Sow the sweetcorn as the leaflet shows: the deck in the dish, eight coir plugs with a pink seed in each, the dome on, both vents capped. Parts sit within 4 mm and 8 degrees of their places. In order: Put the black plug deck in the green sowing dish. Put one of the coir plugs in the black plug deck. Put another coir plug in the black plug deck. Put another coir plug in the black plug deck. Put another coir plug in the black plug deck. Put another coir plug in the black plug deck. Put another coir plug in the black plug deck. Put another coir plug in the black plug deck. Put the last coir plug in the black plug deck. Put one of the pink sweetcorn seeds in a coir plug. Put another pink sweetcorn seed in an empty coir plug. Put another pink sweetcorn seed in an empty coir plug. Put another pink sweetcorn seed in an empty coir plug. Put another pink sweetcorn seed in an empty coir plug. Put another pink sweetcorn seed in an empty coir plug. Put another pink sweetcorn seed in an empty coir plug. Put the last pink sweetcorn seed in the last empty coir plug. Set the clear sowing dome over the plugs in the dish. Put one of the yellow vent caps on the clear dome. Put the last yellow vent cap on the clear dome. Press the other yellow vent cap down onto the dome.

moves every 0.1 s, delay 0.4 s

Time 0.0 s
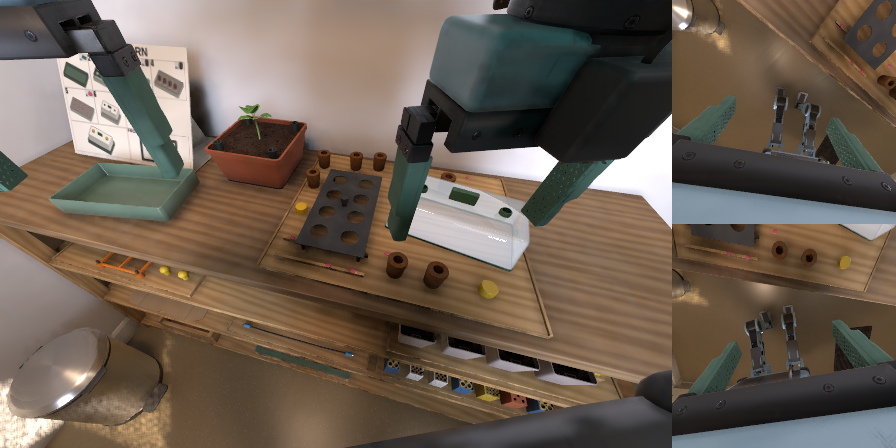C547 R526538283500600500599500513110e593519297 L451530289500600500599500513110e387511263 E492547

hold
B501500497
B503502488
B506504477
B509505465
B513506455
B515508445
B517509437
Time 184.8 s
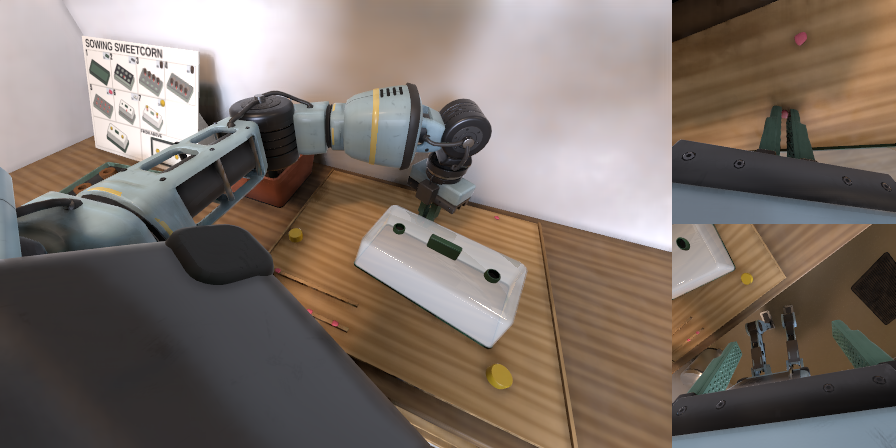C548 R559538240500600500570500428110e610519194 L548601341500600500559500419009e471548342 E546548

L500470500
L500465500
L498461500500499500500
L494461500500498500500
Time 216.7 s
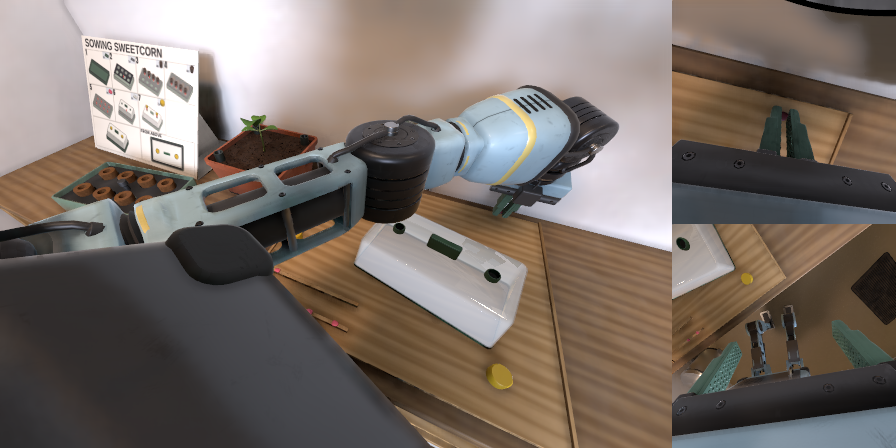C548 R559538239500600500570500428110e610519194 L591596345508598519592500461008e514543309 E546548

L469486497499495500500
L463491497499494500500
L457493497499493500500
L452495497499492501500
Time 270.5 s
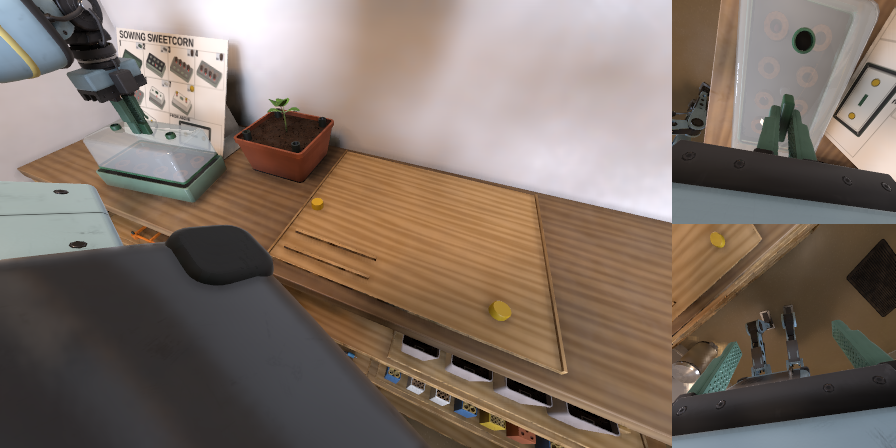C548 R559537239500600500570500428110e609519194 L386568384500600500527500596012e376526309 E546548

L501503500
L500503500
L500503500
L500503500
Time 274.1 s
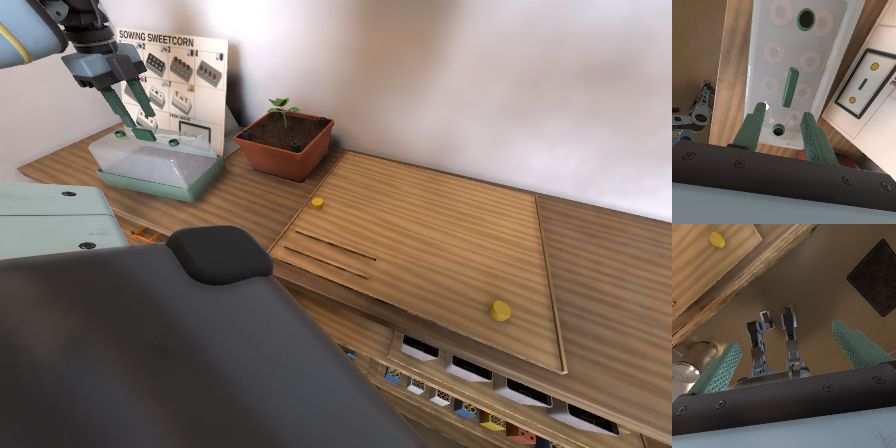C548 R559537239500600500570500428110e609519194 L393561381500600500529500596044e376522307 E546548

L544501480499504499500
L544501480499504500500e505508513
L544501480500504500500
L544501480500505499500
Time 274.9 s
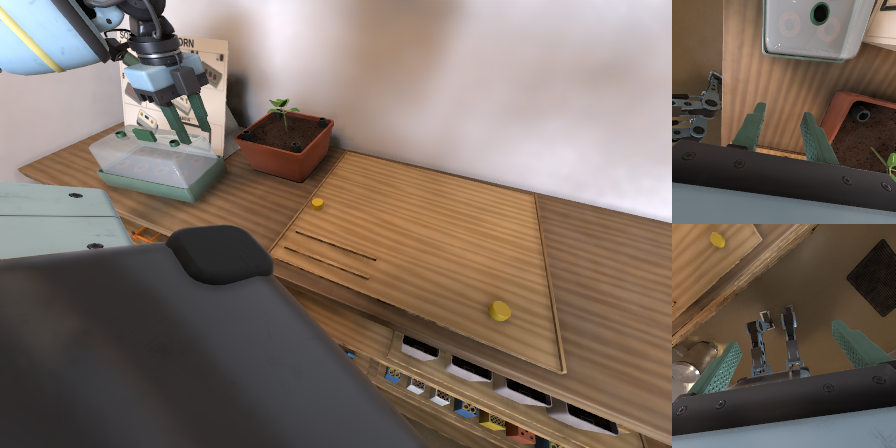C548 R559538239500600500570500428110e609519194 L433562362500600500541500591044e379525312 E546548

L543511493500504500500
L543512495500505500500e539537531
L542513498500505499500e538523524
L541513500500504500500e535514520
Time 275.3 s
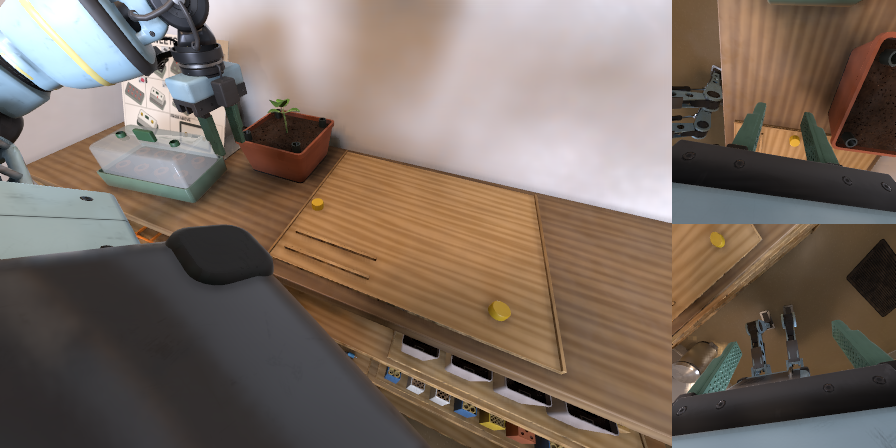C548 R559537239500600500570500428110e609519194 L450563356500600500546500589044e385532322 E546548

L539516501500504500500e532509516
L538518501500504500500e529505513
L531522501500503499500e520501508
L523525500500502499500
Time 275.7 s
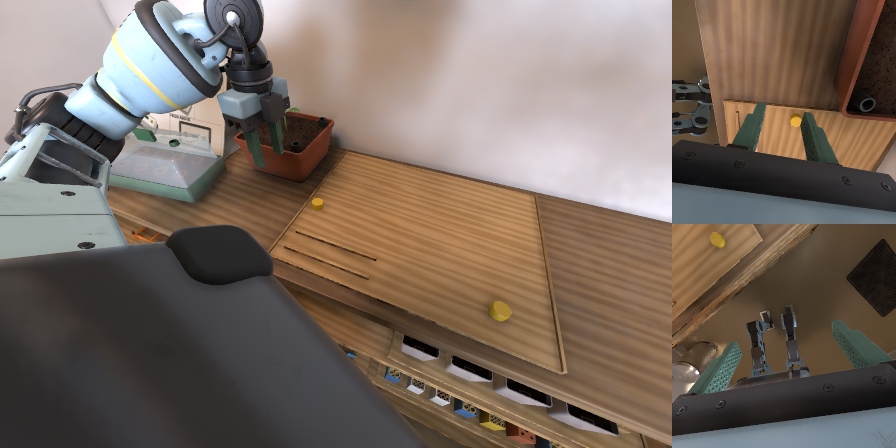C548 R559537239500600500570500428110e609519194 L468568354500600500552500585044e401547335 E546548

L514527500
L507529500500501500500
L502528500
L501526500e494503498
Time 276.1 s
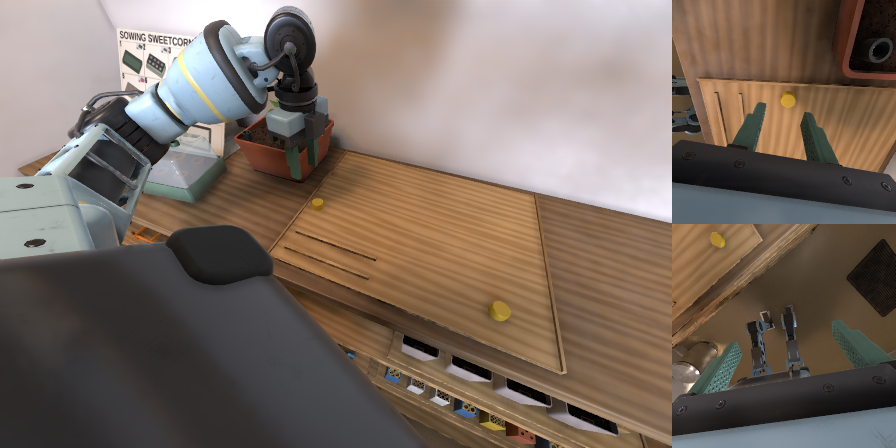C548 R559537239500600500570500428110e609519194 L484576354499600500556500583044e414549341 E546548

L500524500
L499522501
L499516501
L500510500
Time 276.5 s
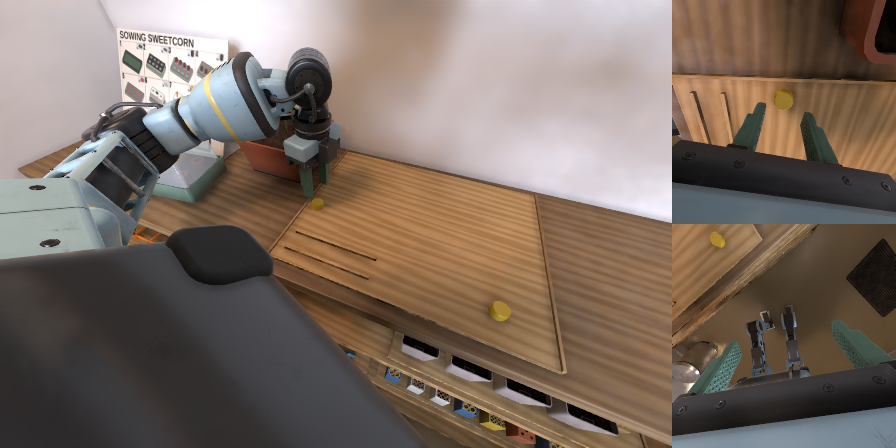C548 R559537239500600500570500428110e609519194 L488588354500600500558500582044e415553341 E546548

L500504500
hold
L500500500
hold
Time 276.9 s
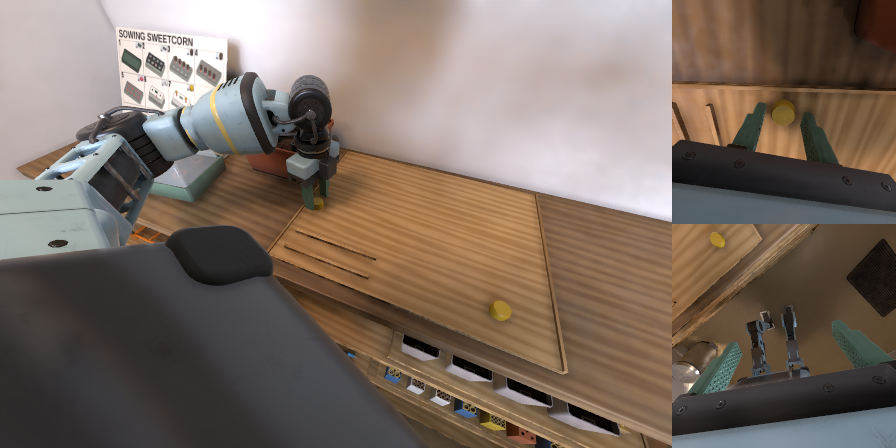C548 R559537239500600500570500428110e609519194 L488597354500600500558500582044e413554340 E546548

L500500500500500500491
L500501500
L500502500500500500460
L500501500500500500466
hold
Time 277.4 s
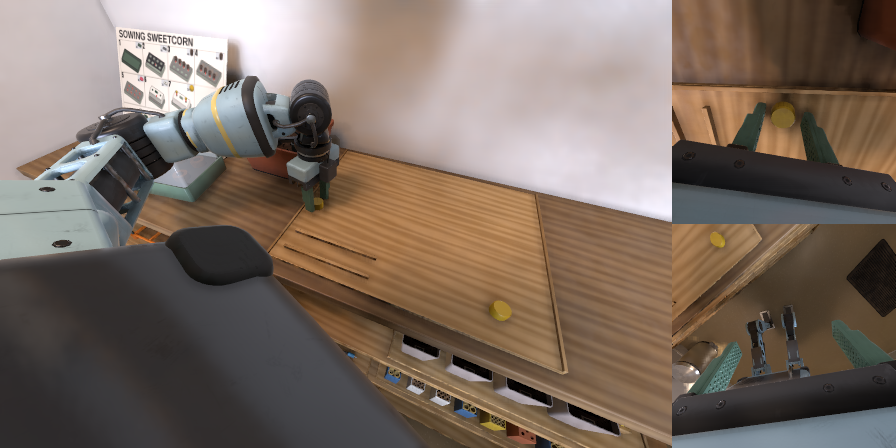C548 R559537239500600500570500428110e609519194 L488598354500600500558500582044e413554340 E546548

hold
hold
hold
L500497499
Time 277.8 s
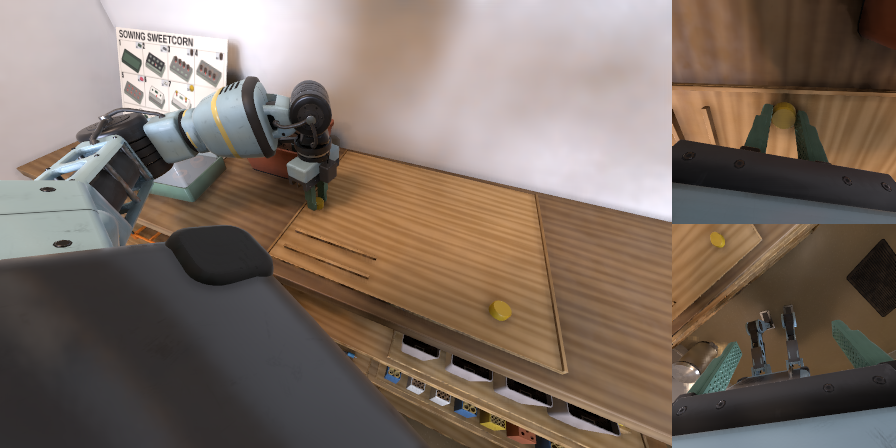C548 R559537239500600500570500428110e609519194 L488598354500600500558500582028e413554340 E546548

L500493499
L500486500
L500480501
L500473500
L499468499
L495463499
L489462500500499500500
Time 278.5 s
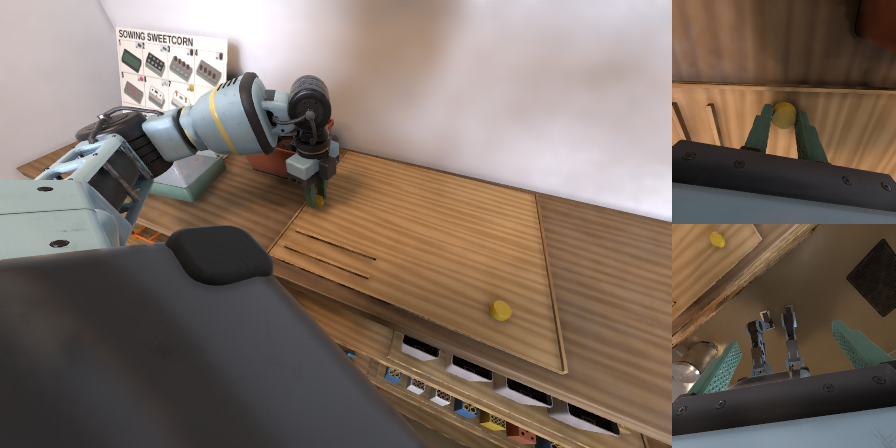C548 R559537239500600500570500428110e609519194 L488595354500600500558500582028e413553340 E546548

L477466500500497500500
L466472500500496500500
L459478499500496500500
L456481498499496500500
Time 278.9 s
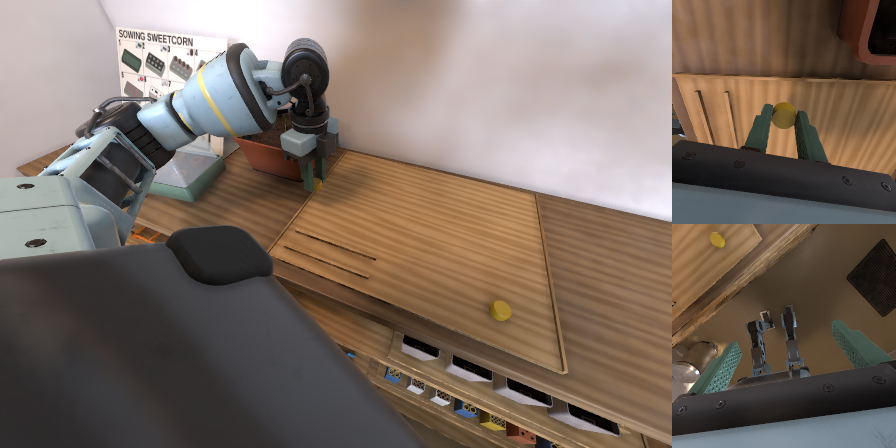C548 R559537239500600500570500428110e609519194 L487582354500600500558500582028e415550341 E546548

L455484499499496501500
L454485501500495501500
L454487505500495500500
L454490509500496500500
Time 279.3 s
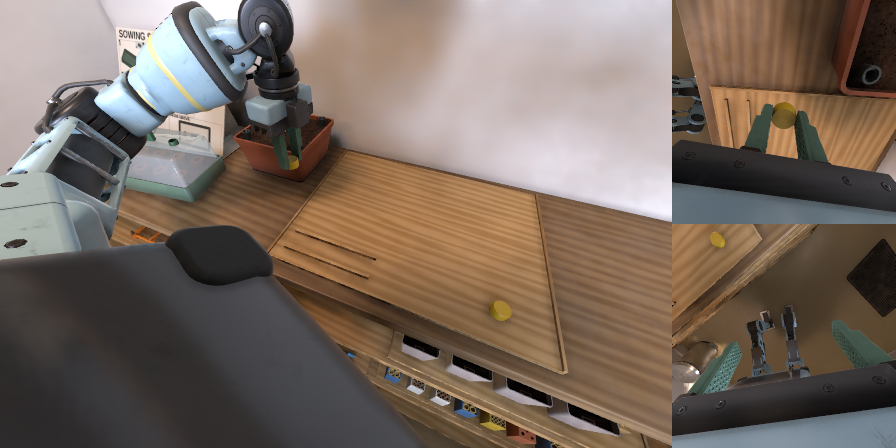C548 R559537239500600500570500428110e609519194 L474569354501600501554499584028e405545337 E546548

L454492511500496500500
L453494512500496500500
L453497515500496500500
L453499518500496501500e483479474
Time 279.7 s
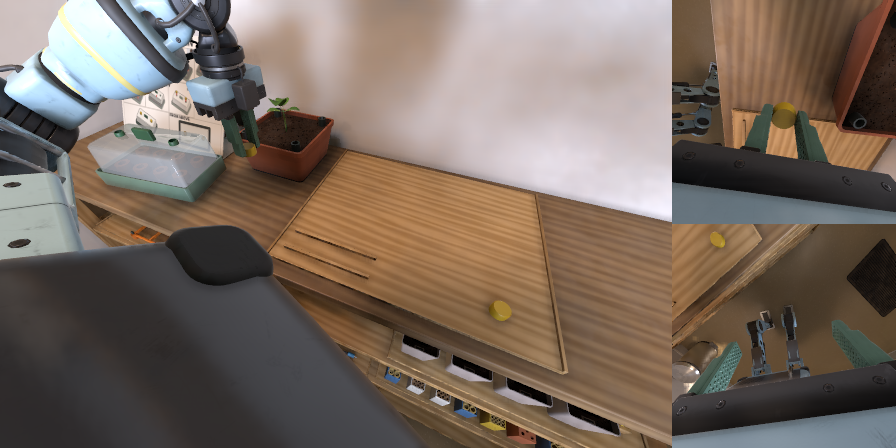C548 R559537239500600500570500428110e609519194 L454562354500600500548500588028e389538326 E546548

L455500520500497501500e488472475
L456499520500497501500e493471479
L456499521501497500500
L454498521501497500500
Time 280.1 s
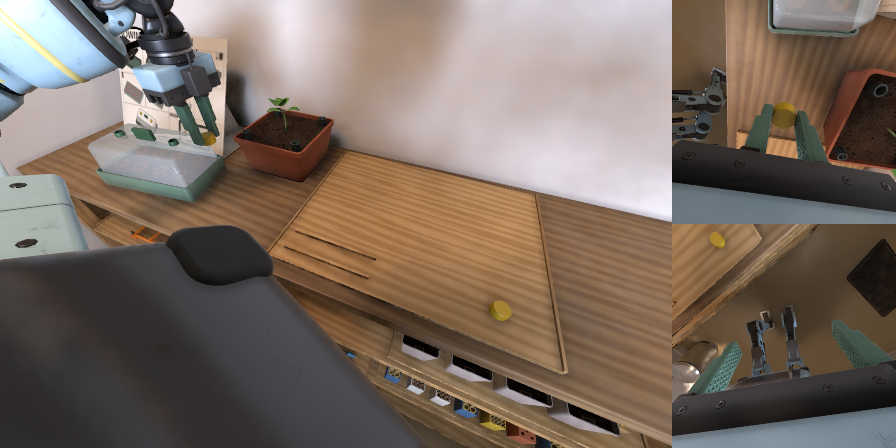C548 R559537239500600500570500428110e609519194 L434560360501600500542500591028e378532313 E546548

L453500521500497500500
L454500521500496501500
L454500520500496501500
L455500519501497501500
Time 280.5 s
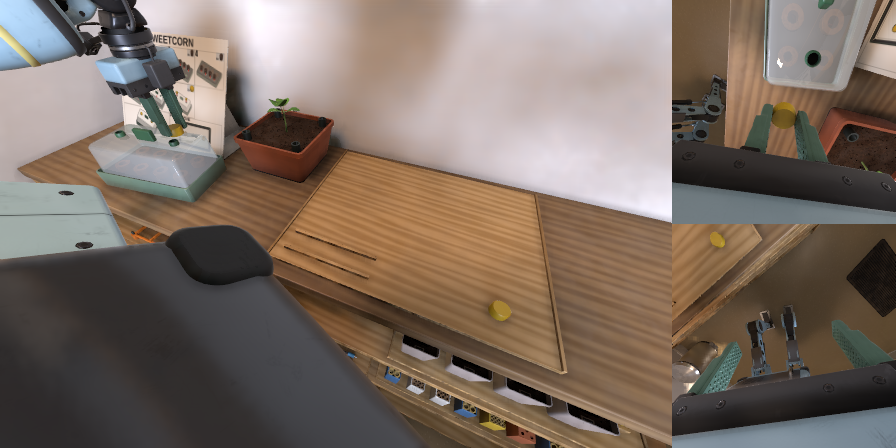C548 R559537239500600500570500428110e609519194 L414560368500600500538500593028e374522305 E546548

L456500519501497500500
L457499520500497500500e510499515
L462499519500497501500
L468501516500497501500
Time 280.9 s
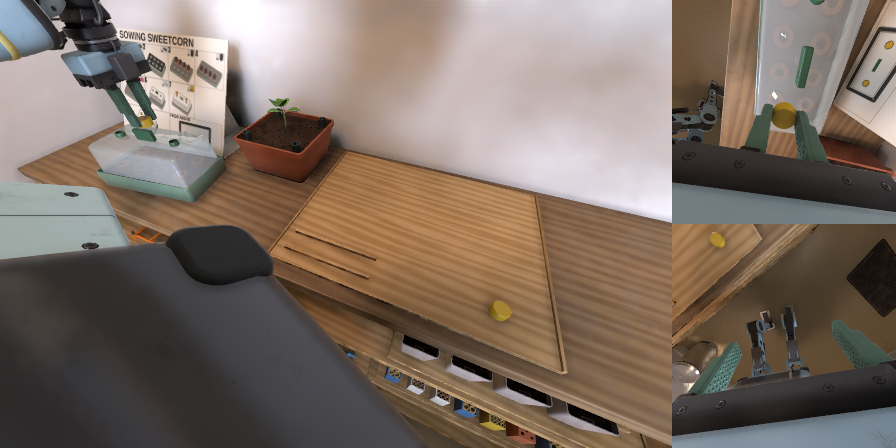C548 R559537239500600500570500428110e609519194 L394560377500600499533500594028e375521305 E546548

L474504513
L480508510500499501500
L490509506500499501500
L497508502
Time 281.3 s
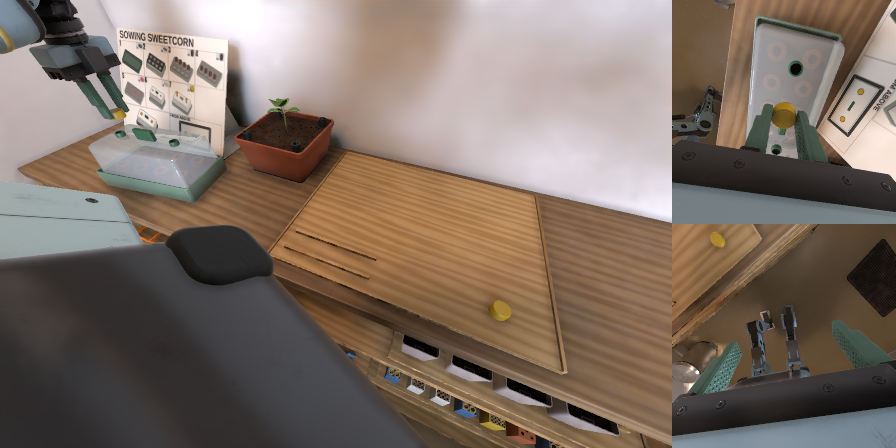C548 R559537239500600500570500428110e609519194 L376559385501600500529500596028e378521310 E546548

hold
L500501500
L500500500
hold
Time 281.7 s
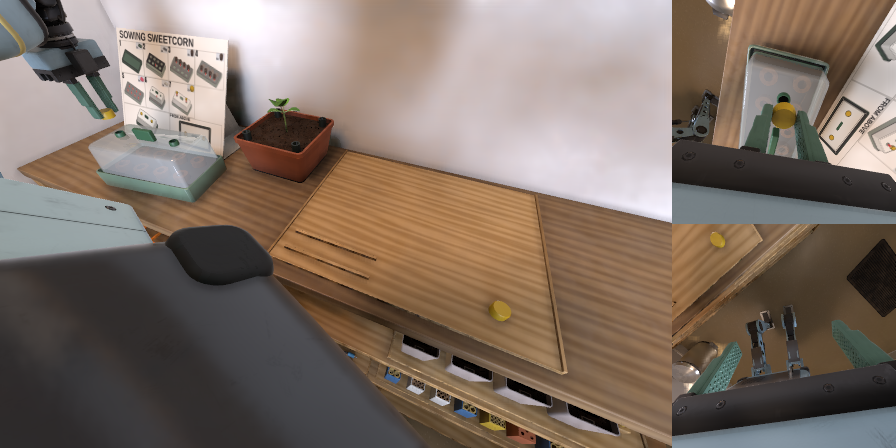C548 R559537239500600500570500428110e609519194 L367562389500600500527500596028e382523316 E546548

hold
L500504500
L501508499
L502512499
L502514499
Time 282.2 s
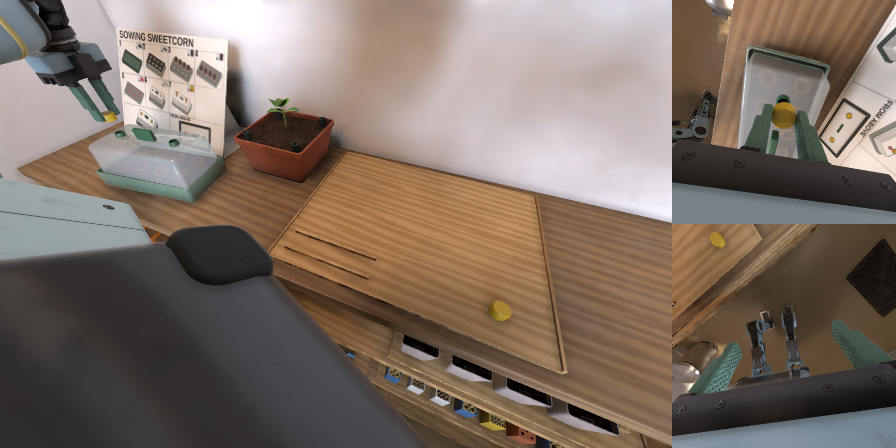C548 R559537239500600500570500428110e609519194 L367563390500600500527500596028e382524316 E546548

L501513499
L500509499
L500504500
L500501500
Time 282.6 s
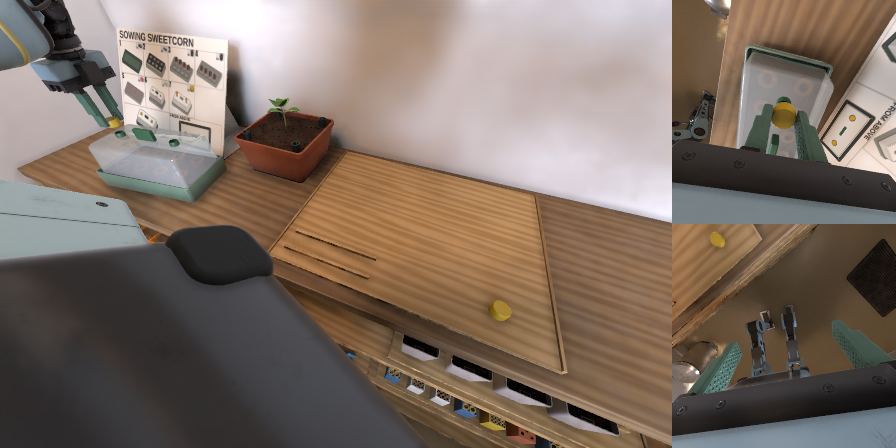C548 R559537239500600500570500428110e609519194 L367567389500600500527500596028e381524315 E546548

hold
hold
hold
L499500500
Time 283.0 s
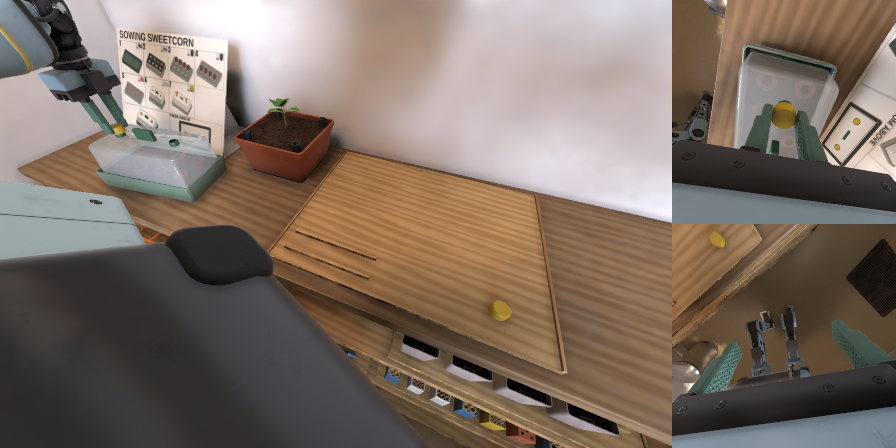C548 R559537239500600500570500428110e609519194 L368570389500600500527500596028e380525314 E546548

L498500500
L498501500
L499502500
L500503501
L500503501
L500504500
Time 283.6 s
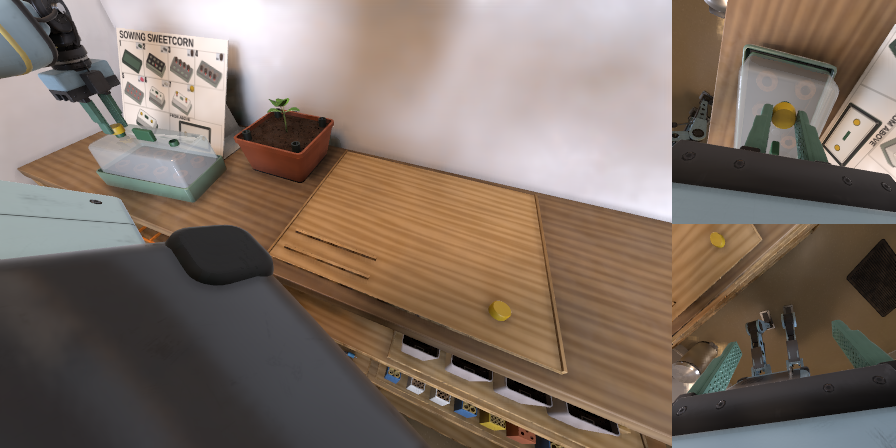C548 R559537239500600500570500428110e609519194 L367570389500600500527500596028e380525314 E546548

L500503500
L500503499
L501503499
L500503500
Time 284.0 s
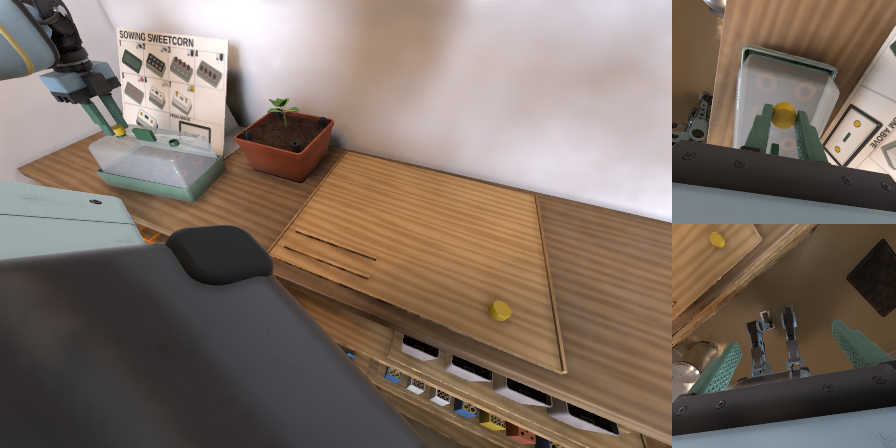C548 R559537239500600500570500428110e609519194 L367571389500600500527500596028e380525314 E546548

L500500500
hold
hold
hold
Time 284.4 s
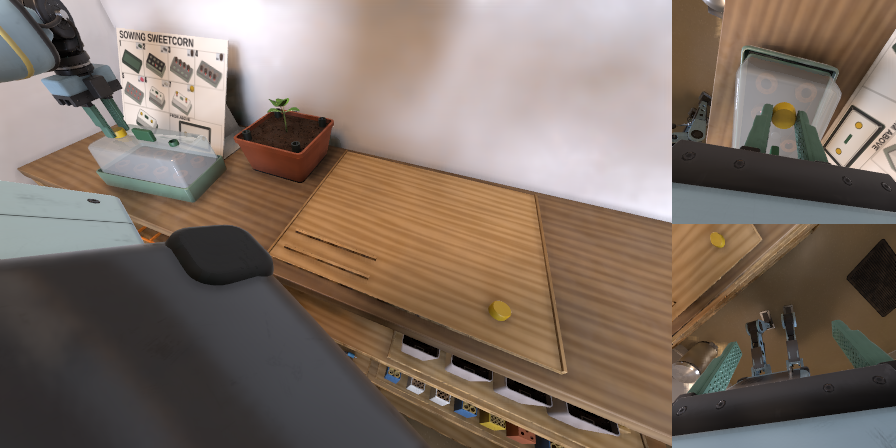C548 R559537239500600500570500428110e609519194 L367572389500600500527500596028e379525313 E546548

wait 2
L500501500
L500503500
L500504500
hold
L500505501
hold
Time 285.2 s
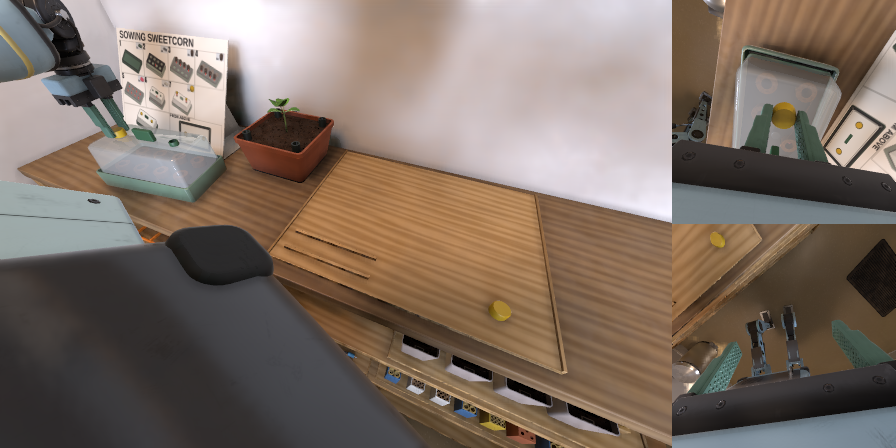C548 R559537239500600500570500428110e609519194 L367572389500600500527500596028e379525313 E546548

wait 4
L500501501500500500500
hold
hold
hold
L500500500
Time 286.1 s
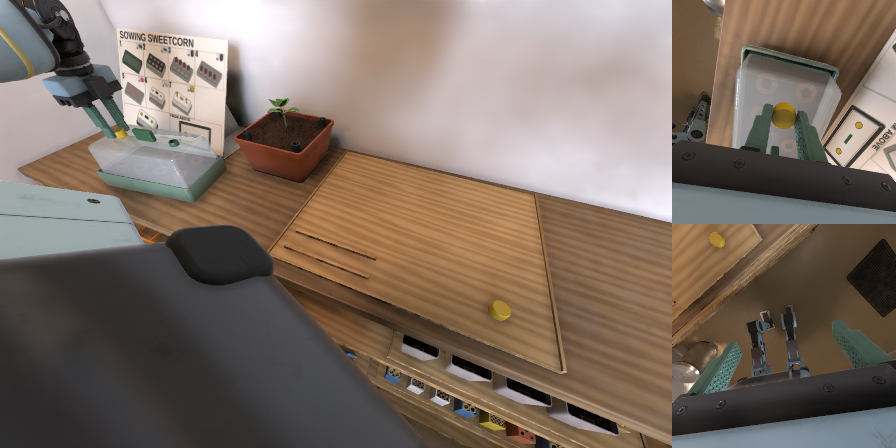C548 R559537239500600500570500428110e609519194 L367572389500600500526500596028e379525314 E546548

hold
hold
hold
hold
L500500500500500500516
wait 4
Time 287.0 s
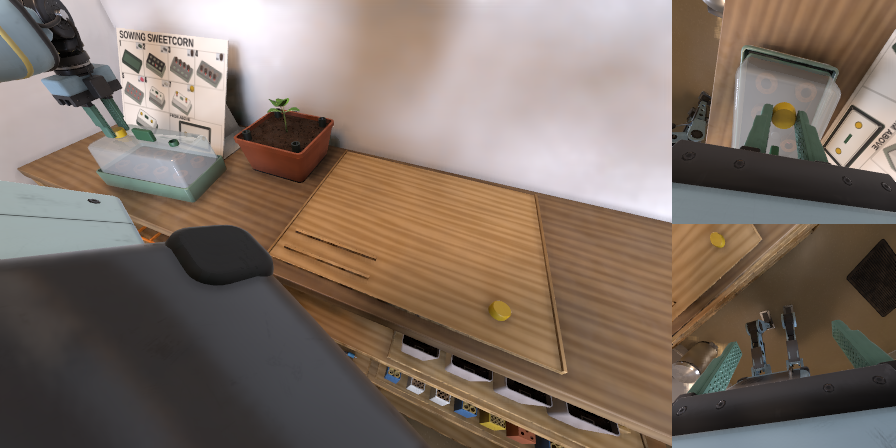C548 R559537239500600500570500428110e609519194 L367572389500600500526500596030e379525313 E546548

hold
L500499500
L501496500
L500488500
L501480500
L508475498500501500500
L517475494500502500500
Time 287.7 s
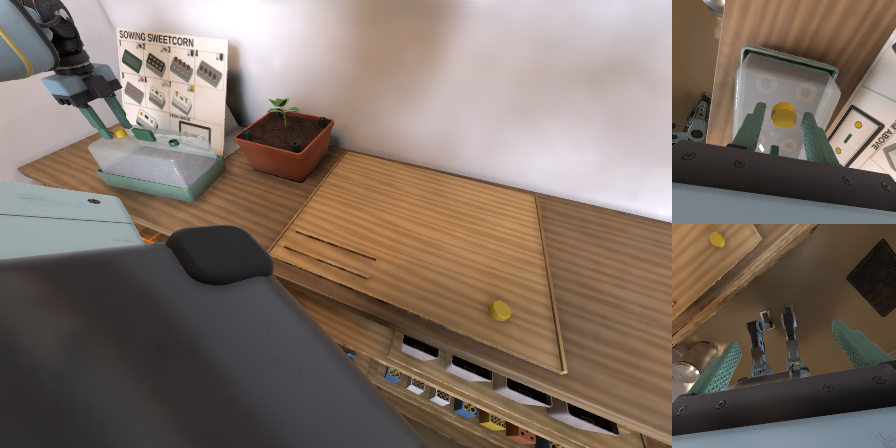C548 R559537239500600500570500428110e609519194 L367572389500600500526500596044e379525313 E546548

L530483487500504500500
L541494482500505500500
L547501479500505500500e489495481
L549503478499505499500
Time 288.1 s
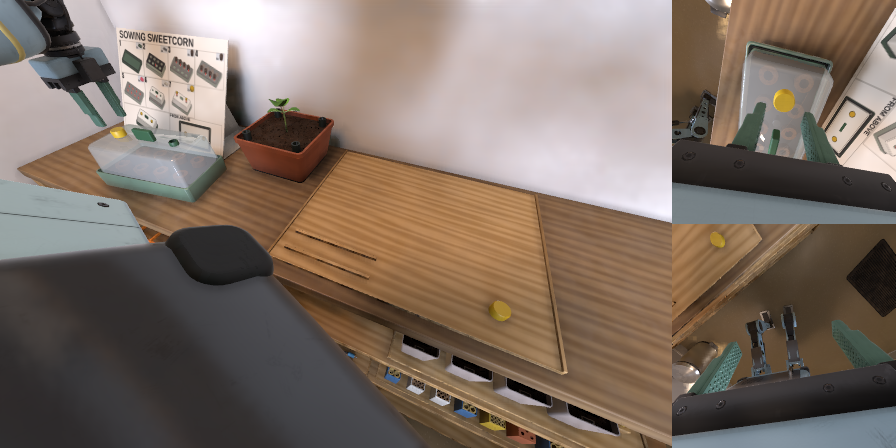C548 R559537239500600500570500428110e609519194 L369563388500600500527500596044e380523314 E546548

L548502479499506499500
L546502480500506499500
L546502480500506499500
L547502479499506499500e499502501
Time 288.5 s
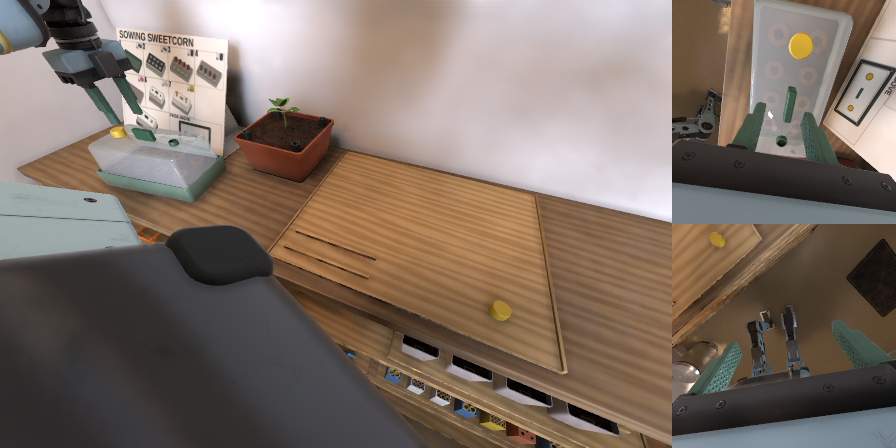C548 R559537239500600500570500428110e609519194 L390560379499600500535500594044e375518305 E546548

L547501479499505499500
L546501480500505500500
L546501480500506500500
L546501480500506499500
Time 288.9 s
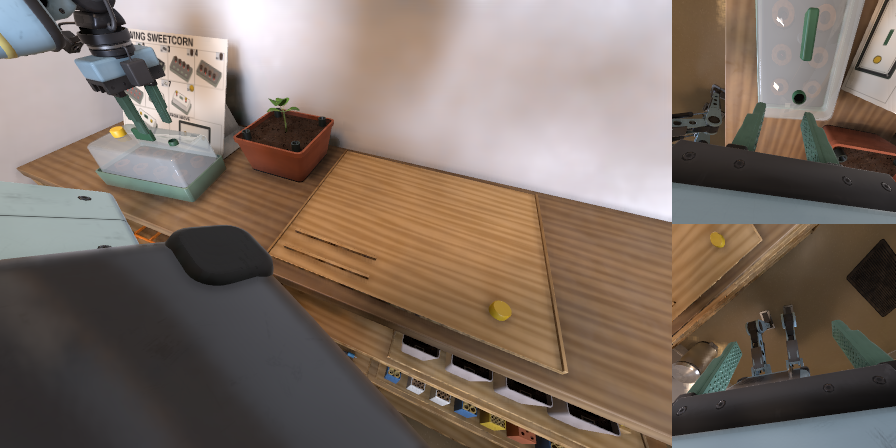C548 R559537239500600500570500428110e609519194 L407561372499600500542500591044e375517302 E546548

L546501479499506499500e509512518
L546501479499506499500
L546501480500506500500
L545501480500506500500
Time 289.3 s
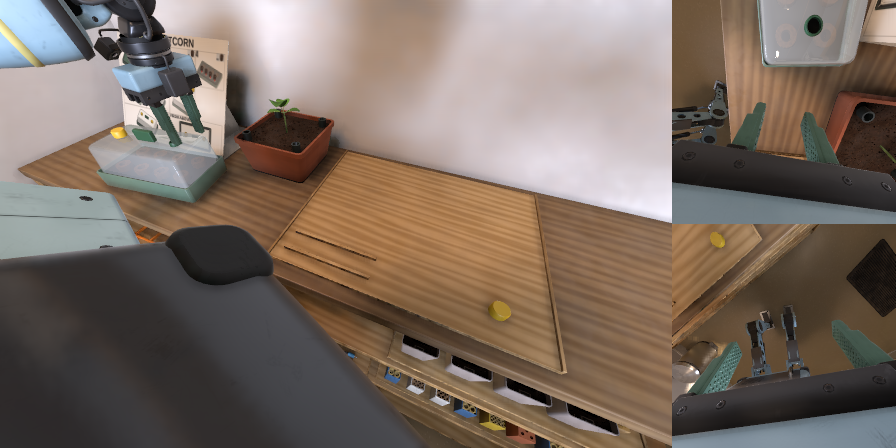C548 R559537239500600500570500428110e609519194 L427562363499600500550500587044e376518305 E546548

L542503481499505499500
L537504483499504499500e530546536
Re500500499 L530504485500504500500e530540530
L522502490500503500500e522519519
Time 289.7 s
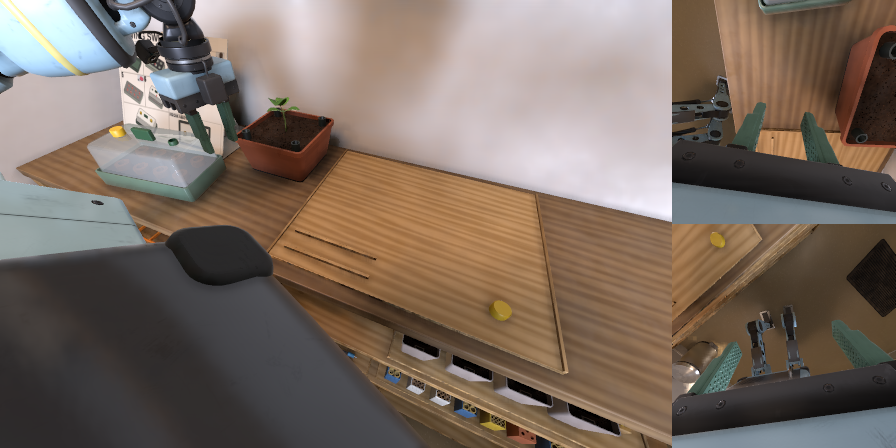C548 R559537239500600500570500428110e609518194 L447561354499600501557500582044e381524315 E546548

L516500492500503500500e513505511
L513501493
Re500501500 L512501493500502500500e510501507
L513501494500502500500
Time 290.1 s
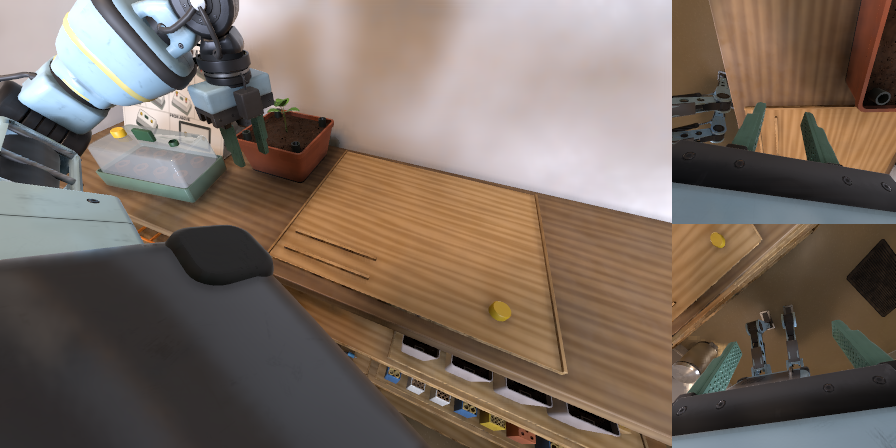C548 R559537239500600500570500428110e609519194 L461563347500600500562500578044e393541329 E546548

L513501494e510500507
L516502492500502500500
L526503485500504500500e523502513
L538505479500506500500
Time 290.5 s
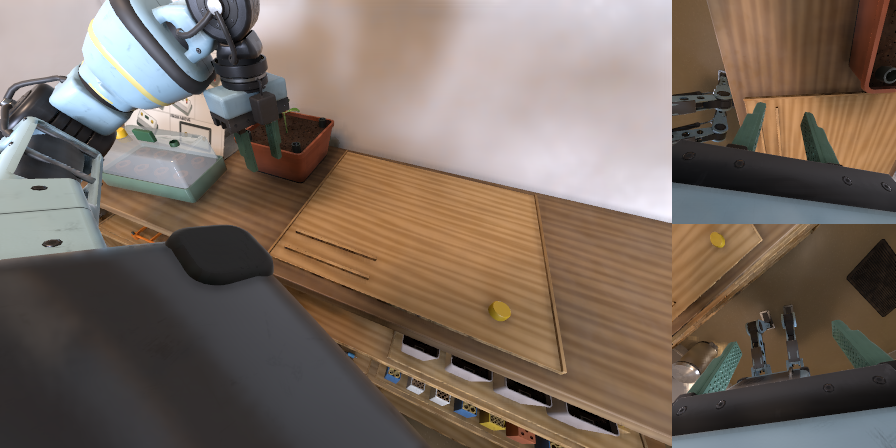C548 R559537239500600500570500428110e609519194 L467563344500600500565500576044e398543333 E546548

L544504477500507499500e543503518
L545505477499507499500e543496515
L545505476499507500500e542488513
L545506476500507500500e542483510
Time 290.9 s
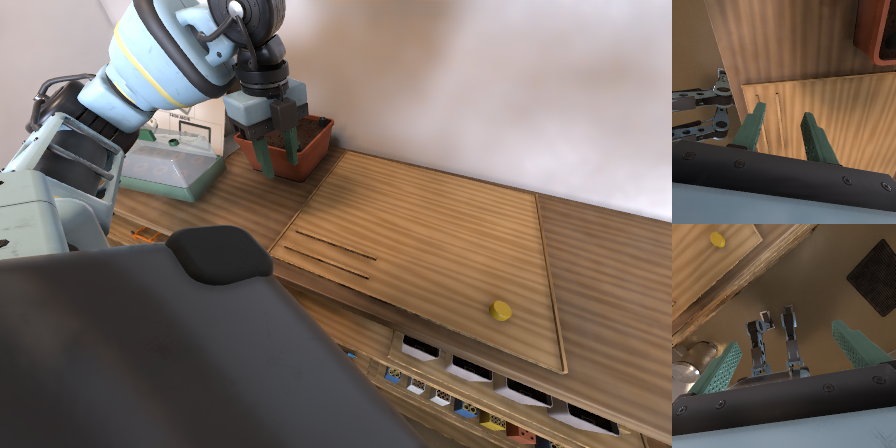C548 R559537239500600500570500428110e609519194 L477564339499600500568500573044e406543337 E546548

L545505476500507499500e542480506
L545505475500507499500e542479504
L545506474500507500500
L544505474500507500500e549492499
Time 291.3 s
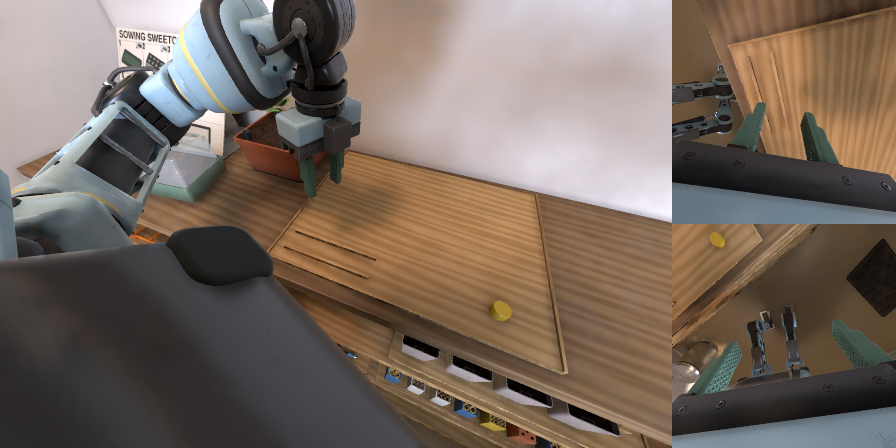C548 R559537239500600500570500428110e609518194 L496566329499600500576501566044e424541344 E546548

L543505475500507499500e545487496
L542508475500507499500
L543508476500507499500e546496490
L545507476499507499500
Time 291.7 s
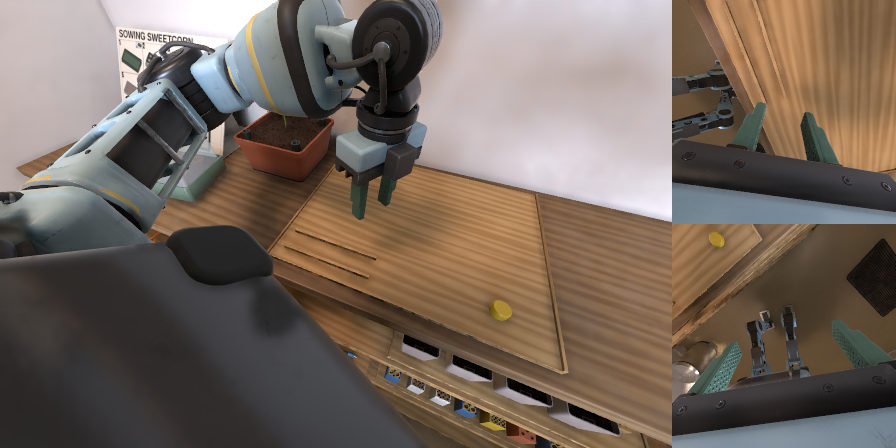C548 R559537239500600500570500428110e609519194 L518569316499600500583501556044e450534346 E546548

L545507476499507500500
L544507476500507500500
L543504475500507499500
L542506475500507499500
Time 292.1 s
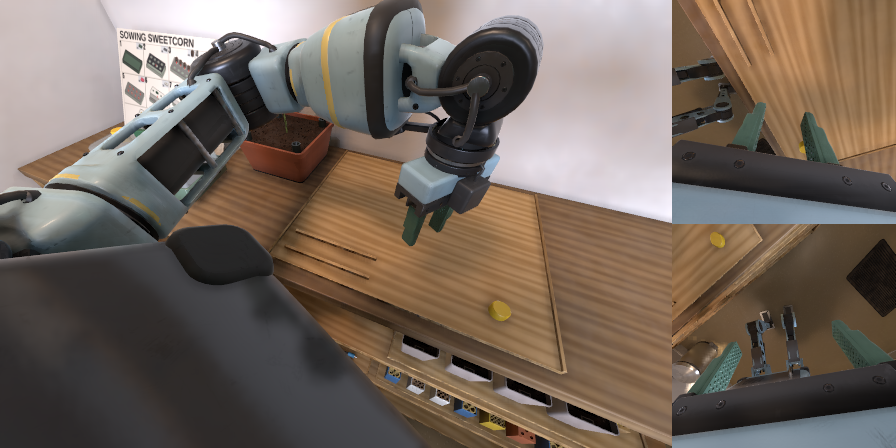C548 R559538239500600500570500428110e609519194 L537573306500600500588500547044e470531342 E546548

L538512478500506499500
L532520483500505499500
L522526489500504499500
L513530494e510512493
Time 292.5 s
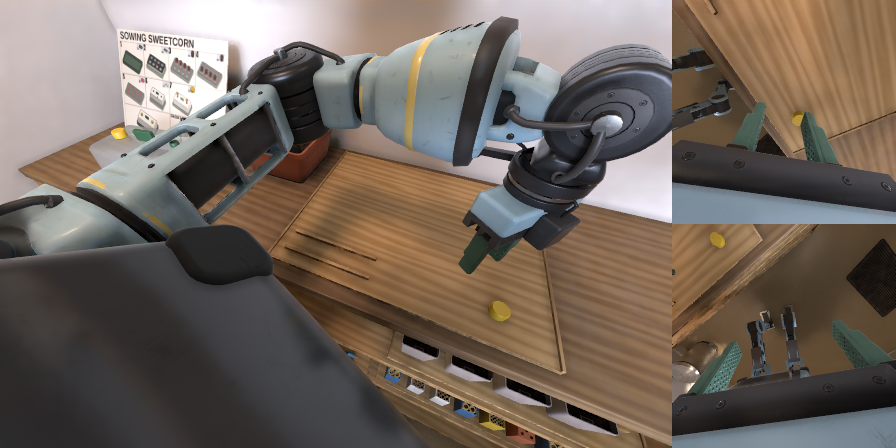C548 R559538239500600500570500428110e609519194 L553575296499600500592501539044e485532335 E546548

L506530498
L502528501
L500526501
L500523501
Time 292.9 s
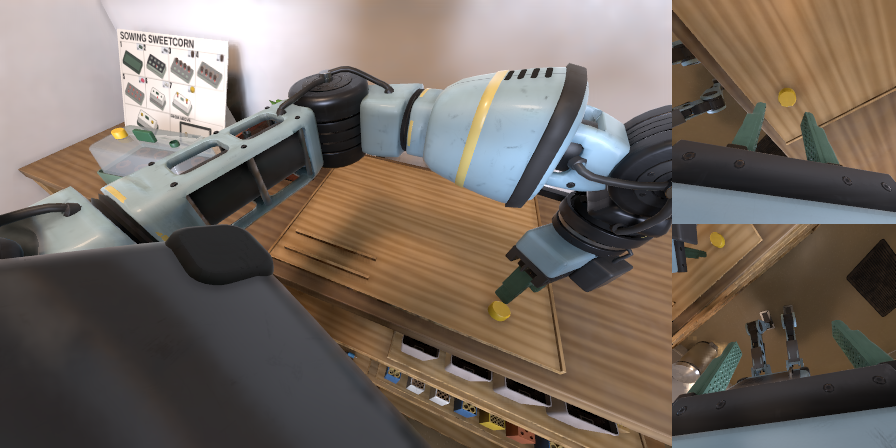C548 R559538239500600500570500428110e609519194 L566586289500600500595501532044e498537326 E546548

L499516500
L500509500
L500504500
L500502500
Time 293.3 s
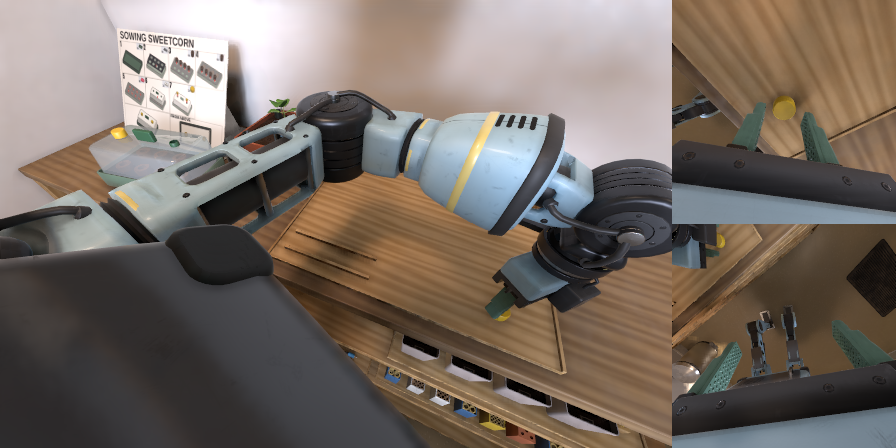C548 R559538239500600500570500428110e609519194 L567596290500600500595500532044e499541326 E546548

hold
hold
L500500500500500500460
L500500500500500500460
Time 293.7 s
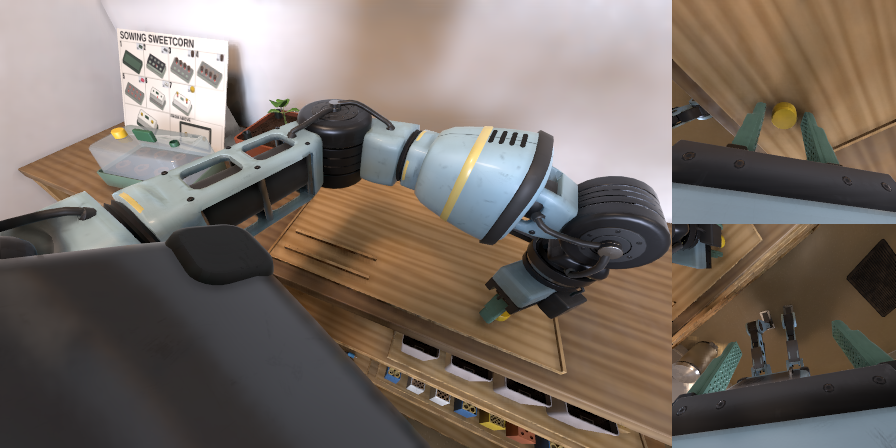C548 R559538239500600500570500428110e609519194 L566599290500600500595500532044e498544326 E546548

L500500500500500500460
L500499500500500500470
hold
L500500500
hold
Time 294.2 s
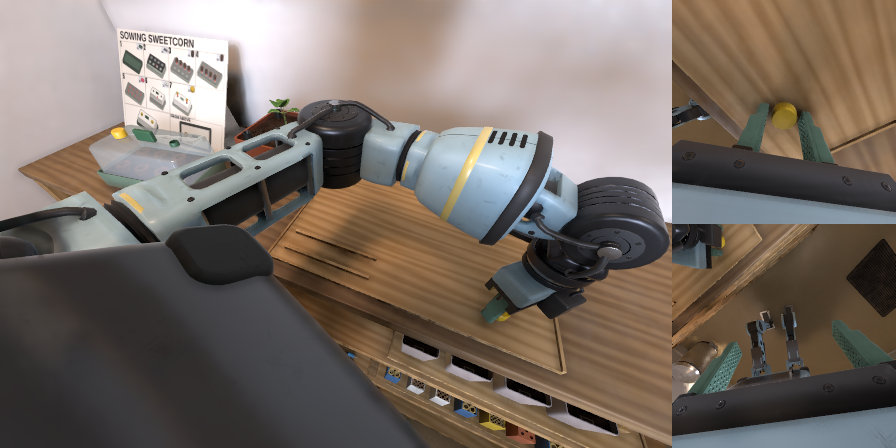C548 R559538239500600500570500428110e609519194 L566600290500600500595500532030e498544326 E546548

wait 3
L500496500
L500491500
L500485500
L500479500
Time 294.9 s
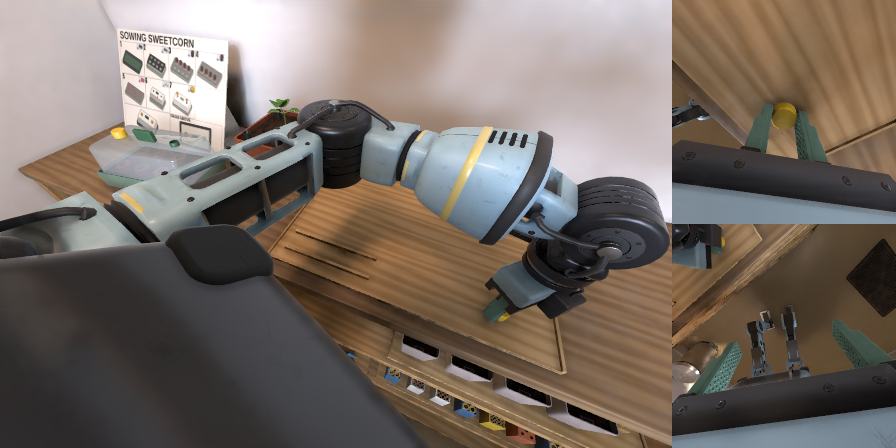C548 R559538239500600500570500428110e609519194 L566600290500600500595500532028e498544326 E546548

L500471500
L498465501
L493463504500499500500
L486464508500498501500
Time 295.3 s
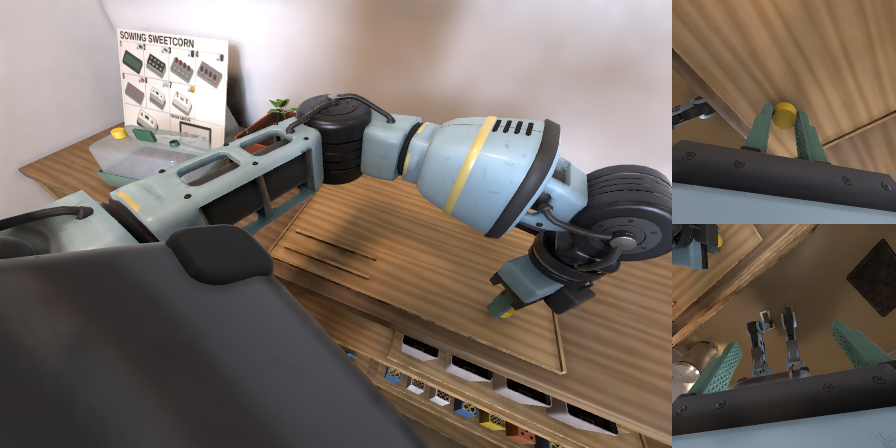C548 R559538239500600500570500428110e609519194 L566595290500600500595500532028e498542326 E546548

L475471514500496501500
L466480519500494500500
L462488522500493500500
L460492524500492501500
